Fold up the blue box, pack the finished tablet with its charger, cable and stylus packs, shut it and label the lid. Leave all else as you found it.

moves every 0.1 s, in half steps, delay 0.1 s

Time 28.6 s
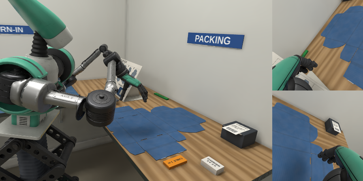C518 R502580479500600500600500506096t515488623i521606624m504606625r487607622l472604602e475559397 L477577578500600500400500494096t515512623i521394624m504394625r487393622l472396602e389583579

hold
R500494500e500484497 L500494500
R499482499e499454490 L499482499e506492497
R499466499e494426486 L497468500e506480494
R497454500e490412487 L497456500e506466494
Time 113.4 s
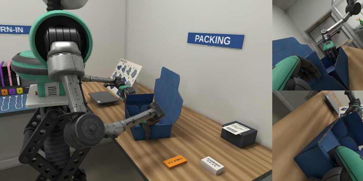C518 R521623463519597515458494590003t520536624i527555626m505552624r488549620l473549608e466570377 L495607540531572439467569565043t515483625i521426625m504423625r488423622l473421609e402568556

Ri494483492 L517494458477500489500i501496500
Rt495534482i497480491r501496498 L517508460
L517514463506504503500
L518514467518510510500
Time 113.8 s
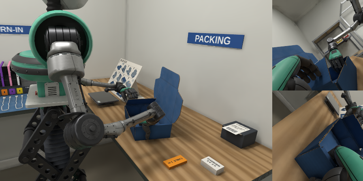C518 R521623463519597515457494590003t518536624i525555626m504552624r488550621l473550608e466570377 L498606531535562430472578555045t515483625i522423625m504423625r488423622l473421609e405572550

Ri494484493 L517508472528510514500i499499501
L511502477533504515500i499501500e493486524
Ri495482492 L507498484524500510500m500501500
Ri499479490 Lt501498499
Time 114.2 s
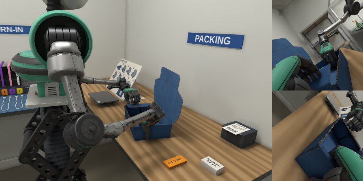C518 R520623463518597515457494590003t517537624i520556626m504553624r488550621l473550608e466570377 L501608526526577442469564571047t514485625i521423625m504423625r488423622l473421609e406571552

Lt501495499i500501500r500503500l500503500
Lt501490499i500503500m500501500r500505500l500505500
hold
L501502499501500501500
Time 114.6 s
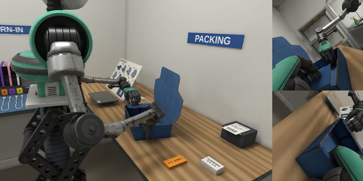C518 R520623463518597515457494590003t516537624i520555626m504553624r488550621l473550608e466570377 L501608526525579444468562572046t515485624i521425625m504423625r488427622l472425609e406570553

L501502496511500506500m500502500
L501500490526500511500
L503502489535500515500i500502500
L501506487537500517500t501491499i500502500m500502500
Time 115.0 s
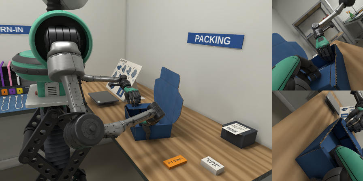C518 R520623463518597515457494590003t516537624i520555626m504553624r488550621l473550608e466570377 L501608526521586454465551579043t514483624i521426625m504424625r488428622l472426609e405569555

Rt496534482i499480491 L501514487534500514500t501493499r500501500l500502500
L499520487531498511500t502493499i500501500m500502500
Ri498481492 L496530490527498507500t502493499
Ri496485494 L493536493523498503500
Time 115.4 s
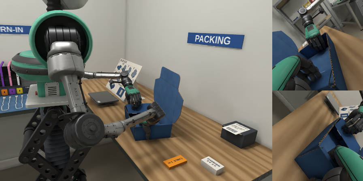C518 R521623463519597515458494590003t517536624i525555626m505552624r488550621l473550608e466570377 L501611525513596476461527588039t514481624i521427625m504426625r488428622l472428609e406566559

L493540496520498500500
L493542499518498499500t502493499
Ri497482491 L493534504516502499500t502492499i500501499
L492526509513508499500t502490499i500504499m500502500l500501500
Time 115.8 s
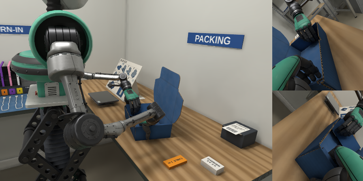C518 R520623463518597515457494590003t516536624i521556626m504553624r488550621l473550608e466570377 L500619525514599490460515590037t514480624i521428625m504427625r488428622l472428609e404566559

Ri499481491 L490518513511510497500t502490499
Rt497534483i501480491r500495497 L489518514513508499500t501491499i500504500m500503500r500503499l500502500
Rt497532484i501481492 L489516511514506500500t501492498i500506499m500505499l500502500
Rt495525489i500486495m500492496r501496498l500501500 L493510507514504503500t500493499i500508499m500506499r500504499l500502500
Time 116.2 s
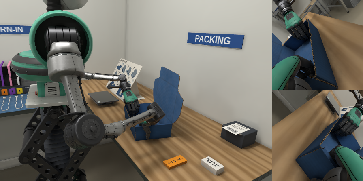C518 R520623463518597515457494590003t515536624i521555626m504553624r488550621l473550608e466570377 L498621527516599498466507594028t515471623i521429625m504428625r488428622l472429609e404566559

L497506506516500504500t500493499i500509499m500506499l500502500
Rt496527488i500484493m501491495 L499506504517500503500t500493499m500506499
Rt496531485i498483492m501490494 L497506506517500503500t500491498i500510498m501507499r500503500l500503500
Rt498534483i498481492m501489494r500495497 L497506506517500503500t500490497i500510498m501507499r500503500
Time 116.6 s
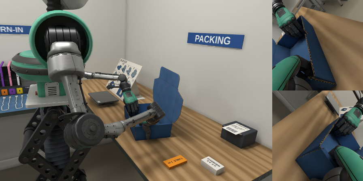C518 R520623463518597515457494590003t515536624i521556626m504553625r488551621l473551608e466570377 L498622527515599508467497594021t515468623i521433625m504431624r488431621l472432609e405565560

Ri500480491 L497506506517500503500t500488496i500511497m501507498r500501500l500503500
Ri502478490m501488494r501494497 L497504506517500503500t500488496i500511497m500507498r500502500
L497504506504500499500t500487496i500511497l500502500
L497504506487500493500t500487496m500507498
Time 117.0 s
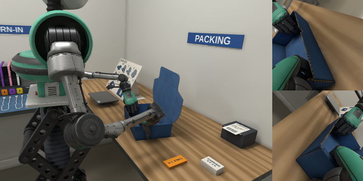C518 R520623463518597515457494590003t514537624i518556626m504553625r488551621l473551608e466570377 L498622528514597519467486593015t515465622i521436624m504434624r488433621l472435609e406565560

L496504507476500487500t500486495i499511497r500502500
Ri501479490r500495497 L496504507474500486500t501485495i499512497m500507498l501501500
Rt497528487i501482492m501490494 L497504506482500490500t501483494i500513496m500508497r500503499l501502500
Rt496523490i501485494m501491495r500496498l500501500 Lt502483494i500514495m500509497r500504499
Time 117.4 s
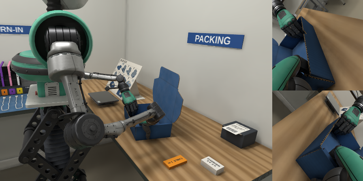C518 R520623463518597515457494590003t514537624i519556626m504553625r488551620l473551608e466570377 L498623528522597504467504594012t514464622i520437625m504436624r488434621l472435610e401565561

Rt497525489r501496498 Lt502481493i500514495l500503499
Rt497529487i499483493m500490495
Rt498532484i499481492m500489494r501495498 Lt503479492i499514495m501509497l500503499
hold
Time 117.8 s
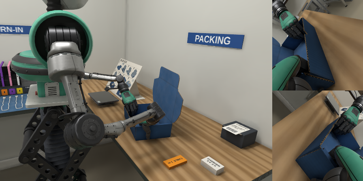C518 R520623463518597515457494590003t514536624i520556626m503553625r488551620l473552608e466570377 L497623528523597503467505594010t514463622i521439624m504437624r487436621l472436609e400565560

Rt497524489i502484493m502491495r501496498l499501500 Lt503477490i499515494m501509496r501503499
Rt499527488i503481491r501495497 Lt503476490i500516494m500510496r501504499
Ri502481492m502490495
Ri497488495r500497498 L501500499504498501500t503476489i499517493m500510496l501503500
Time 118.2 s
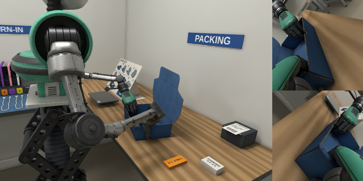C518 R521623463519597515458494590004t516535624i527554626m505552624r488550619l472553608e466570377 L497623529523597502467505594006t515461621i522441624m504439624r488437621l472436609e400565560

Rt495534484i492492497 L501500499517498506500t503475489i498517493m500511496r500504499
Rt497537481i493488495m500492495 L501500499527500510500t504474488i498518492m500511495l500504499
Ri496483493m500490495r501497499 L501500499531500511500
Rt498533484i497482492 L503500500521498507500t504473487i500519492m501512495r500503499
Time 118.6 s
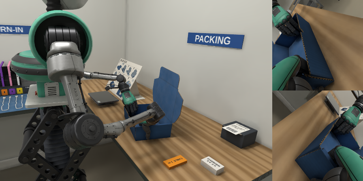C518 R520623463518597515458494590003t515536624i522556626m503553624r487551620l472553608e466570377 L497623529518597516468491594004t514460622i520442624m504440624r488438621l472439609e403564561

L500500503499498499500
Rt500534483i498480491m503489494 L497500503477500492500
Ri499479491r501495498 L497500503469500489500
Ri501479490 L499500501473500490500t503471485
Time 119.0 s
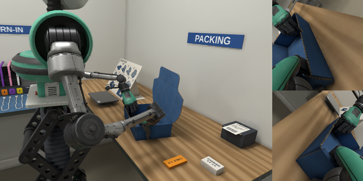C518 R520623463518597515457494590003t513536624i517555626m504553625r488551620l472553608e466570377 L497623529520597512467495594003t515461622i524443624m504441624r488439620l472440608e403564561

Rt501532484i501480491 L500500500483500494500
Ri498483493
Rt500534483i499481492 L501500499
Rt500531485i499483493r500496498 Lt504471486l501502500
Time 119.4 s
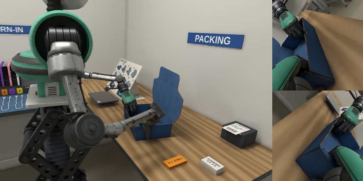C518 R521623463519597515457494590003t514536624i521555626m505553625r488551620l472553608e466570377 L497623529523597502467505594003t515461622i525444624m504441625r488439620l472438609e400564561

R500502500500498500500t500534482i498481491m500488493 L500500497500498500500
R506500497500494500500 L496500493500494500500
R510500496500490500500t501534483 L490500487500492500500
R511500494500488500500i498482492r501496498 L489500486499490499500
